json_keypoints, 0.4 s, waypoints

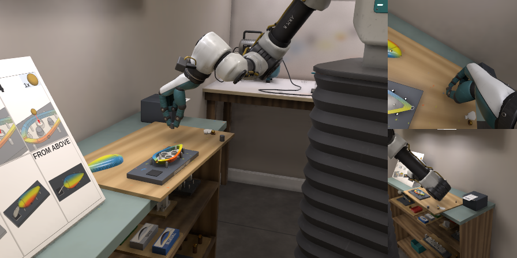R 297 -452 69, 0 0 -100, 16 -99 0, 0, tips 15 35 125, 16 56 126, 7 44 67, -10 41 60, -21 40 54. Base. Camera 1009 275 352, -71 -65 -28, -68 73 3
{"arm": {"points": [297.5, -452.2, 189.4, 295.4, -441.8, 69.5, 298.6, -461.9, 69.4], "thumb": [14.7, 34.9, 124.6], "index": [15.9, 56.3, 126.1], "middle": [6.7, 44.3, 67.4], "ring": [-9.5, 40.9, 60.4], "little": [-21.3, 40.1, 54.5]}, "base": [0.0, 0.0, 0.000]}

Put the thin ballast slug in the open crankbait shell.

{"arm": {"points": [346.9, -399.2, 201.9, 340.5, -390.9, 82.0, 352.9, -407.2, 81.9], "thumb": [15.3, 42.1, 122.7], "index": [16.9, 49.5, 124.0], "middle": [6.7, 43.8, 67.4], "ring": [-9.7, 41.1, 60.4], "little": [-21.0, 40.2, 54.4]}}
